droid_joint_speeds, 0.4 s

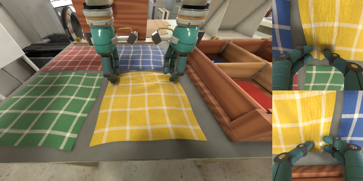R joints 96 49 -100 101 -91 62 -109, 448 -124 17, 0 0 -100, 100 2 0, 23, tips 0 -20 146, 12 19 146, -12 20 146. L joints 93 43 -94 98 -94 68 -103, 443 81 18, 0 0 -100, -100 -2 0, 23, tips 0 23 146, 12 -18 147, -12 -18 147. Torso joints 470. Base. Head 0 48. Camera 186 0 218, 67 0 -74, 0 -100 0

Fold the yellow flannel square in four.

[0.00, 0.01, 0.00, 0.01, 0.00, 0.00, 0.00, 0.94, 0.000, 0.014, 0.000, 0.000, -0.014, 0.000, 0.000, -0.012, 0.000, 0.00, 0.00, 0.00, 0.00, 0.00, 0.00, 0.00, 0.86, 0.000, 0.000, 0.000, 0.000, 0.013, 0.000, 0.000, 0.013, 0.000, 0.000, 0.000, 0.000, 0.000, 0.00, 0.00]
